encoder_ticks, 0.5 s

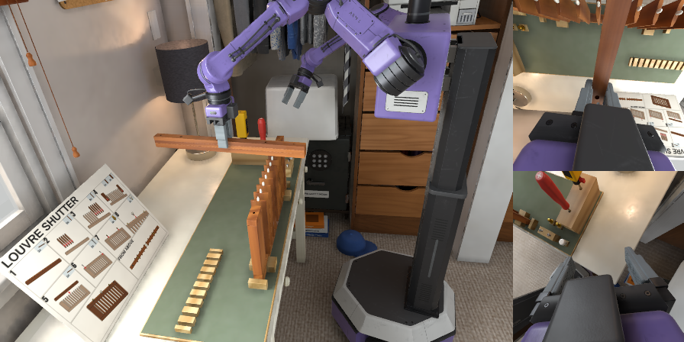R joints 106 64 52 108 -63 -37 -9, 532 -210 201, 32 50 -81, 76 -64 -10, 94. L joints 136 -11 -38 94 -160 69 -59, 508 414 310, 1 -1 -100, -11 99 -1, 24. Torso joints 841. Base. Camera 5 1208 746, 40 -77 -50, -91 -41 -9
3259,2772,2640,3277,1331,1630,1946,94,3592,1927,1611,3121,232,2835,1372,24,841,0,0,2048

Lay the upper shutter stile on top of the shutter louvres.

3261,2773,2640,3278,1329,1630,1948,94,3661,1931,1601,3241,230,2780,1053,0,841,0,0,2048
